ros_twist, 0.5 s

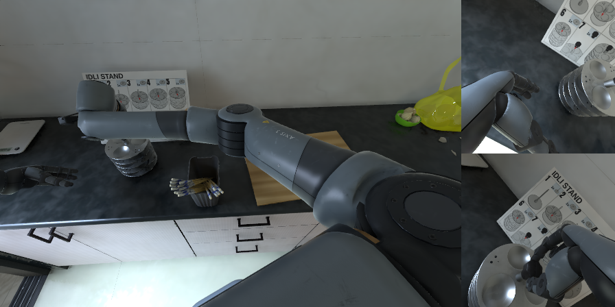R 712 90 196, 0 0 -100, 100 -5 0, 13, tips 16 25 123, 25 65 125, 6 45 63, -14 43 56. L 625 273 149, -22 -79 -57, -81 -18 56, 96, tips 17 13 122, 29 -106 123, 6 -107 125, -18 -107 121. Camera 119 -33 657, 57 -28 -77, -44 -90 0

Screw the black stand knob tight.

right_twist: {linear: {x: -0.003, y: -0.001, z: 0.000}, angular: {x: 0.00, y: 0.00, z: -0.48}}
right_gripper: {position: 0.000}
right_thumb: {thumb_x: 0.000, thumb_y: 0.000, thumb_z: 0.000}
right_index: {index_x: 0.000, index_y: 0.000, index_z: 0.000}
right_middle: {middle_x: 0.000, middle_y: 0.000, middle_z: 0.000}
right_ring: {ring_x: 0.000, ring_y: 0.000, ring_z: 0.000}
left_twist: {linear: {x: 0.000, y: 0.000, z: 0.000}, angular: {x: 0.00, y: 0.00, z: 0.00}}
left_gripper: {position: 0.096}
left_thumb: {thumb_x: 0.000, thumb_y: 0.000, thumb_z: 0.000}
left_index: {index_x: 0.000, index_y: 0.000, index_z: 0.000}
left_middle: {middle_x: 0.000, middle_y: 0.000, middle_z: 0.000}
left_ring: {ring_x: 0.000, ring_y: 0.000, ring_z: 0.000}
